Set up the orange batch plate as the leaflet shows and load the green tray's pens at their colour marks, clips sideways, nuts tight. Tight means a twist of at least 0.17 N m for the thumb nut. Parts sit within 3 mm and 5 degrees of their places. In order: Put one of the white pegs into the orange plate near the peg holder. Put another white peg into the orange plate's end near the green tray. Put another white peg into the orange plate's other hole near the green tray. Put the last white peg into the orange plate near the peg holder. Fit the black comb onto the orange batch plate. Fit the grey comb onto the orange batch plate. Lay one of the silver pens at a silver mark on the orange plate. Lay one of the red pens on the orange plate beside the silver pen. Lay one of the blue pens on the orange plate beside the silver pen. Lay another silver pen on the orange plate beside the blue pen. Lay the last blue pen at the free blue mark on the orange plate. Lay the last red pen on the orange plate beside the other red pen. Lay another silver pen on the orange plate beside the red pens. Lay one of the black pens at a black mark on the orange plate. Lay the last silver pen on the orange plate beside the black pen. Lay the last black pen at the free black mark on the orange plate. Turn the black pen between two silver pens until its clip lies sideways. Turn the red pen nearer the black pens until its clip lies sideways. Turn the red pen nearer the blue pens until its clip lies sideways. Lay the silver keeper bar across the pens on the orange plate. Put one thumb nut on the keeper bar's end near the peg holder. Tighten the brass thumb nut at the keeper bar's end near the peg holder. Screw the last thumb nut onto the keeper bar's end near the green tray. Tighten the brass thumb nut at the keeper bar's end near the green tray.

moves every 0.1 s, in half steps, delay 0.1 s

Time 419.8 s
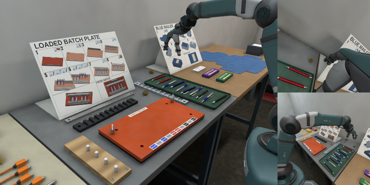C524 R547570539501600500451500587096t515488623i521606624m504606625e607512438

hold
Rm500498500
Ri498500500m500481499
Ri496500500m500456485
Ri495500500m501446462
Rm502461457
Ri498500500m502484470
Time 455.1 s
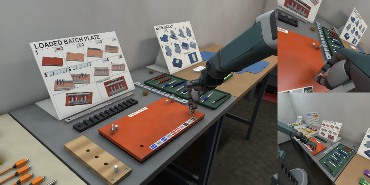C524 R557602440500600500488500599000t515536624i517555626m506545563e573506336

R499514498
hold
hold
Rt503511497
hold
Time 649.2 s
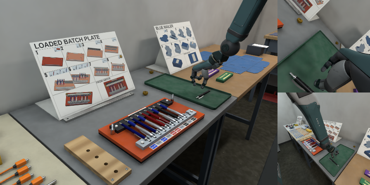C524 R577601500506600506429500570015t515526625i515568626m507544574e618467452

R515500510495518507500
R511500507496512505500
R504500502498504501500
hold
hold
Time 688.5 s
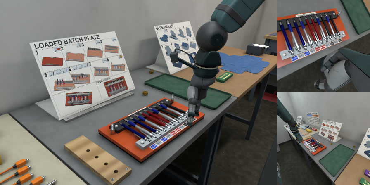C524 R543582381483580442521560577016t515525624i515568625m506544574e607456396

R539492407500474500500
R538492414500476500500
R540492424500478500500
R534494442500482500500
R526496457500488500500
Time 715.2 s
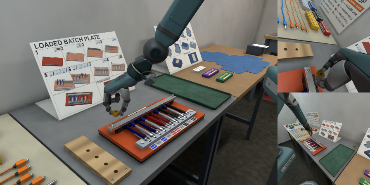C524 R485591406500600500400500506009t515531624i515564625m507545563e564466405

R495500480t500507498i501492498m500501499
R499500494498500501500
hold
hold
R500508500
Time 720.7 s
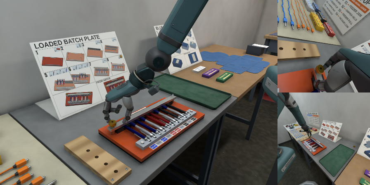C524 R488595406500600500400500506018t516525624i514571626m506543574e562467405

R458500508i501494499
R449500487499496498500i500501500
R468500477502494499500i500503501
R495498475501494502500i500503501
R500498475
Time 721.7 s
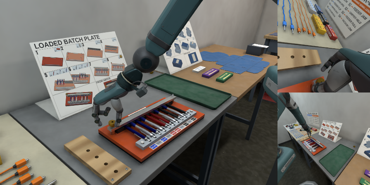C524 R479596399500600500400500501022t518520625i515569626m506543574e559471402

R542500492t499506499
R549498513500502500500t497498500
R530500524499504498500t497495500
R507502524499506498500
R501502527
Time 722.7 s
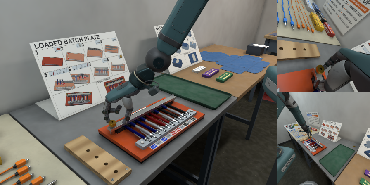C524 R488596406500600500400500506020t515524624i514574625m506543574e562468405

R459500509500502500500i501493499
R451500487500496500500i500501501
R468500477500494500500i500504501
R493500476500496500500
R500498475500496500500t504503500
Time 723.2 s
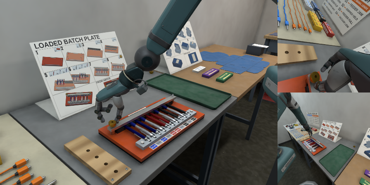C524 R480596405501600500400501505020t510521624i516568625m506543574e559471404

R495500475500496500500t506505500
R486500480501496502500t508507500
R486500483t508510499
R499500478498496501500t506513498
R518500476t502514498
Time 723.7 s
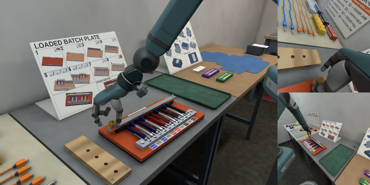C524 R479596399500600500400500501022t518519625i516569625m506543574e559471402

R542500492t499506499
R549500513500502500500t497498501
R530500524500504500500t497496501
R507500524500506500500t497496501
R500500525i499499500
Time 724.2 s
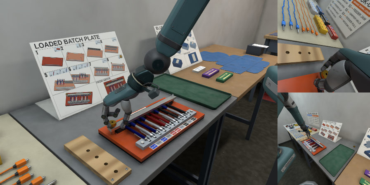C524 R487596400500600500400500502017t516526624i516572626m506543574e562468403

R505500529500506500500t499499500i498496499
R515502526
R516502521499504498500i499491499
R501500522501504497500i500489499
R484500528500504500500i501488498
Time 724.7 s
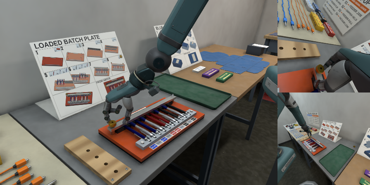C524 R488596406500600500400500506019t515525625i514574626m506543574e562468405

R484500521500504500500
Ri500501500
R499500503i500504501
hold
hold
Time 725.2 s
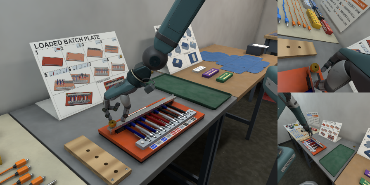C524 R486596409500600500400500508016t515525625i515568625m506543574e561469407

Ri500501500
R487500494500498500500
R462500482500496500500
R461500476500494500500
R483500475
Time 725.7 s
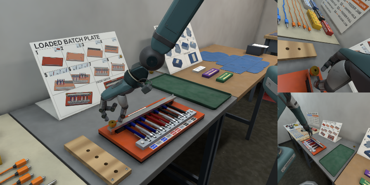C524 R481596406500600500400500506017t515525625i515569625m506543574e559471405

R500498475498496501500t502501500
R499498473500496500500t506503500
R491500475501496502500t508505500
R483500482t509508499
R490498483500496500500t507512498
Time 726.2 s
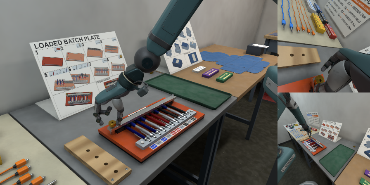C524 R480596401500600500400500502025t514516625i515569625m506543574e559472403

R508500474500496500500t503514498
R531500482t500511498
R550500504t498501500
R543500519500504500500t497496501
R517502525500506500500t497495501
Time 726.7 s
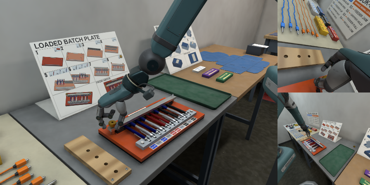C524 R486596398500600500400500500013t518528624i515569625m506543574e562468402

R500500525500506500500
R502500529
R510500526499504498500i499495499
R516502521499504498500i499492499
R510502522500504500500i500489499
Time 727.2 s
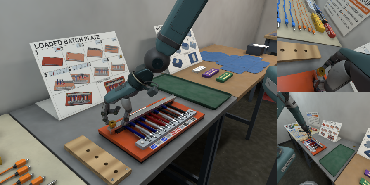C524 R487596404500600500400500505021t515524624i515577626m506543574e562468405

R493502527500506500500i501488499
R470500520i501489498
R450500496500498500500i501498499
R459500480502494499500i500503500
R484500477500494500500
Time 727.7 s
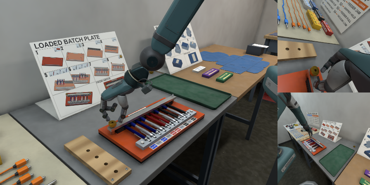C524 R480596406500600500400500505017t513522624i516566624m506543574e559471405

R498498476500496500500i500503501
R497500474500496500500t505504500
R491500475t507506500
R485498481498498501500t508509499
R490500483501496502500t507512499
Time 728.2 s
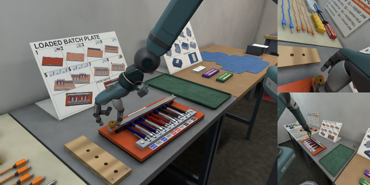C524 R479596400501600500400501502025t515516625i516569625m506543574e559472403

R509500476501494502500t503514498
R531500482t500511498
R550500504500502500500t498501500
R541500520500506500500t497496501
R517500525500506500500
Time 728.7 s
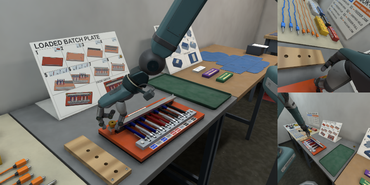C524 R486596398500600500400500500013t517529624i516569625m506543574e561468402

R500500525500504500500i499500500
R502502529499506498500t499498500
R510502526499506498500i498495499
R516502521i499492499
R509500520502504499500i500490498
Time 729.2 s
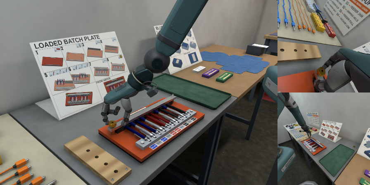C524 R487596404500600500400500505021t515524624i514576626m506543574e562468405

R493500527500506500500i501488498
R470500520i502490498
R451500498500498500500i501498500
R459500480502494499500i500503501
R483500475500494500500
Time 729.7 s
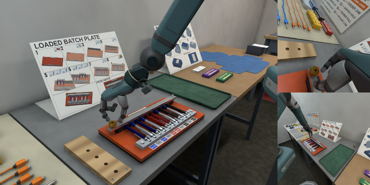C524 R481596407500600500400500506016t515524624i516566625m506543574e559471405

R500498475500496500500
R500500475500496500500t506504500i500501500
R490500478500496500500t507506500
R483500482t508508499
R489500481499498503500t507512499
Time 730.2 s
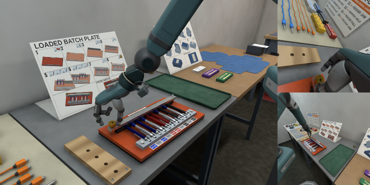C524 R480596401501600500400501502025t514516625i515569625m506543574e559472403

R508500474499496503500t504514498
R531500482500496500500t501511498
R550500504500500500500t498501500
R541500520500504500500t496496501
R517500525500506500500
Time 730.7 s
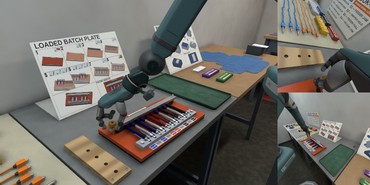C524 R487596399500600500400500501014t517527624i516570625m506543574e561468402

R500500525
R502502529499506498500
R510500526499506498500i499495500
R516500521i499492499
R509502520500504500500i500489499
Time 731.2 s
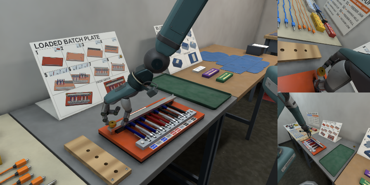C524 R487596404500600500400500505020t515525624i515577626m506543574e562468405

R493502527500506500500i501487498
R470500520i501489498
R451500498500498500500i500498500
R459500480502494499500i500503501
R483500475500494500500i500504501
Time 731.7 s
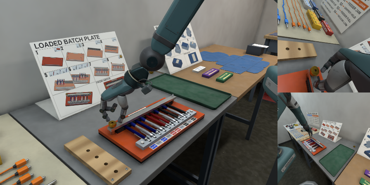C524 R480596406501600500400501505017t513523625i515566625m506543574e559471405

R498498476500496500500t502501500
R500500475500496500500t506503500
R491500475t508505500
R485500481499498503500t509509499
R490500483501496502500t507512499
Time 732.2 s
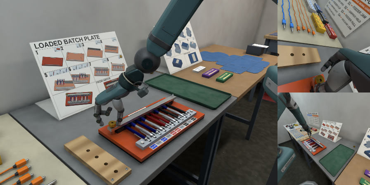C524 R480596400501600500400501502025t514516625i515569626m506543574e559472403

R508500474500496500500t504513498
R531500482t500510498
R550500504t497501500
R543500515500502500500t496497501
R522500510t497496501
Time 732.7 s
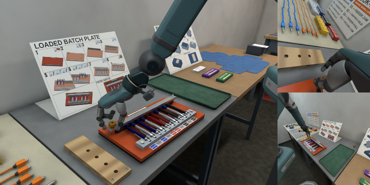C524 R486596398500600500400500500013t517528624i515569626m506543574e561468402

hold
Rt499498500
hold
R498500508500502500500i499498499
R496500516500504500500
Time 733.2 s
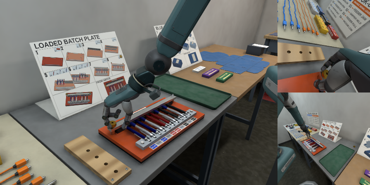C524 R487596399500600500400500501017t515525624i516571626m506543574e562468402

R496500525500506500500i499498499
R502500531500506500500
R509500532500506500500i498495499
R518500527i498492499
R511502524500504500500i500489499
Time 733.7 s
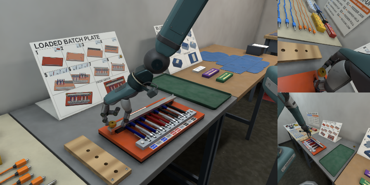C524 R487596404500600500400500505020t515524624i513576626m506543574e562468405

R493502527500506500500i501488499
R477500513499502498500i501489498
R474498478499494498500i500498500
R482498464500492500500i500503501
R493498479i500504501
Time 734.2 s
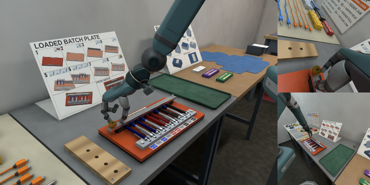C524 R484596404500600500400500505015t515524624i515566625m506543574e560470404

R500500496i500503500
R500500500
hold
hold
R501500497508488502500
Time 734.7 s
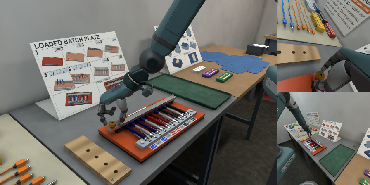C524 R483596402500600500400500504017t515524624i515569625m506543574e560470404

R501500497515476503500
R502502496523468503500
R501502495528462505500
R501502495528462505500
R502502496524468505500
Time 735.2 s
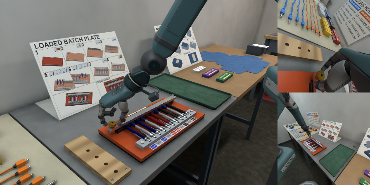C524 R483596402494598518403498477017t515524624i515569625m506543574e560470402

R501502497519474505500
R501502497515480503500t500506500i500496500
R502500499508490502500
R502500499503496501500t500505500i500495500
Rt500499500i500495500
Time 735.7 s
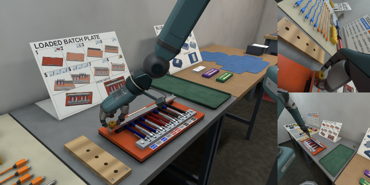C524 R484597402487594530408500460012t515528625i515566625m506543574e560470401

Rt500501500i500499500
Rt501515496i502487496m500500499
Rt503529489i504475490m500500497
Rt505537483i506467484
R498498501497502499500m500500497
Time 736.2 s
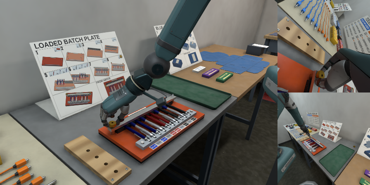C524 R484597402487594530409500460008t514531624i515563625m506544571e560470401

R497498502491512496500t506536483i507467483m500500497
R497498502484520496500m500500497
R498498504481526495500i506467484m500500497
R497498506480528493500
R497498506481528495500i506468484m500500497
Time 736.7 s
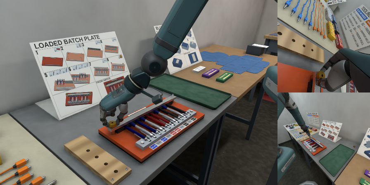C524 R483597402496598519403500477008t511531624i516562625m506544567e560470402

R497498506480526497500
R499498505481526499500t511536483m500500497
R499498507481528499500
R499498507481528499500
R499498507481526499500t513536483m500501499
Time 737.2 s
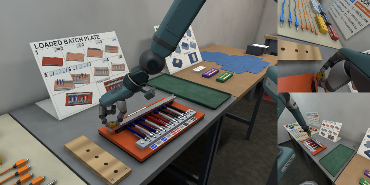C524 R483597402500600501400500501007t509531624i517562625m506544564e560470403

R499498507482526501500
R499498507480528502500t515536483
R501500506481528504500
R502500508481526504500
R502500508482526505500
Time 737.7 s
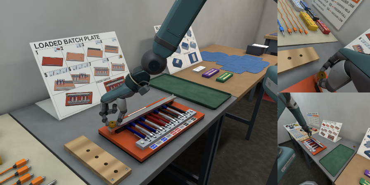C524 R483597403495598483404500528007t509531624i517562625m506545563e560470405

R502500508481526506500t517536483
R502500503482526508500
R501500502482524508500
R500500500487516505500
Rt517536483i505468485
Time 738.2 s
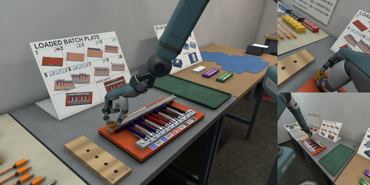C524 R484597403486595471411500545007t511531624i517563625m506545563e560470406

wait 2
Rt511528489i504475490
Rt504510497i501491497
Rt499499500i500501500
Rt500497500i500503500
Rt500496500i500505500
Rt502494500i499506500m500499505
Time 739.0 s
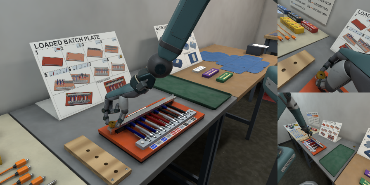C524 R483597403485594470411500546012t512528624i516566625m506545563e560470406

Rt502496500i499503500m500498507
Rt502499500i499500500m500499507
R500500500503498501500m500500506
R500500500511488499500t501501500m500501504
R499500498519476496500m500500502
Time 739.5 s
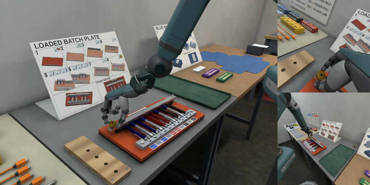C524 R483597403486595472410500544017t514524624i515569625m506543572e560470406

R499498494528464496500m500500502
R499498494534456495500
R499500494536454495500
R499500494535454496500
R499500494532456496500
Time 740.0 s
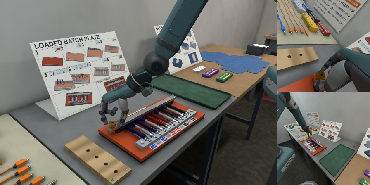C524 R483597403495600497400496508016t515525624i515569625m507543574e560470404

R501498493530460497500
R501500493524468498500
R500500496517476497500t500504500i500495500
R499500498508488498500
R500500500503496501500t500504500i500495500
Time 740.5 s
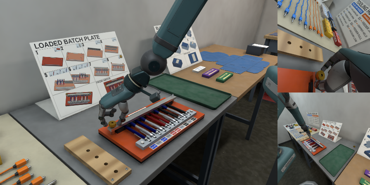C524 R483597402496598518403500477013t515527624i515567625m507543574e560470402

Rt500504500i500495500
Rt501500500i500499500
Rt501513496i502486495m500500498
R500500500t503526490i505474489m500500497
Rt504535485i507466483m500500497
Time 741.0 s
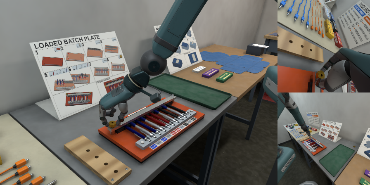C524 R483597402495598519403500476008t515530624i517563625m507543573e560470402

R500498500499502498500m500500497
R500500500492512498500m500500497
R499498503485522497500m500500497
R499498505480526497500t506534484m500500497
R499498505480528497500
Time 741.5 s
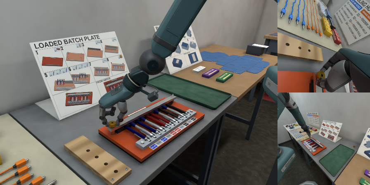C524 R483597402499600509401500490007t512530624i516562625m507543568e560470403

R501498506481528499500m500500497
R501498506482528501500
R501498506480528502500t511534485m500500497
R500498509480528502500
R502500508481528504500
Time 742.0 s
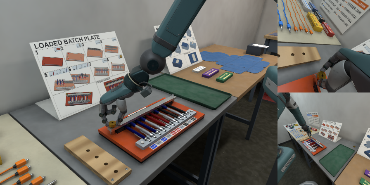C524 R483597402498599490402500518007t507531623i516562625m507543564e560470404

R503500510481528504500t515534485m500501499
R503500510480528505500
R503500510481528506500t517534485m500502499
R506500510481528506500
R506500510482526508500t519534484
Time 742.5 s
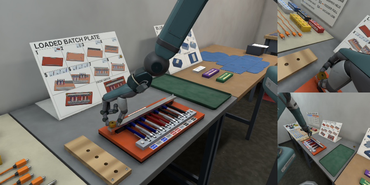C524 R483597402490596475408500539007t506532623i517562625m507545562e560470405

R505500509488516507500
hold
Rt520533485i505468484
hold
Rt515525491i503475489
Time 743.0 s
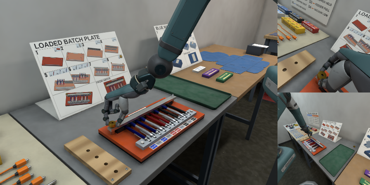C524 R483597402485595471411500545007t507532623i517562625m507546562e560470405

Rt506509498i501491497
R502496508t500499500i500501500
R500476516500504500500t500497500i499503500
R498456529t500495500i499504500
R496462558503508498500t504490501i498508500m500499505
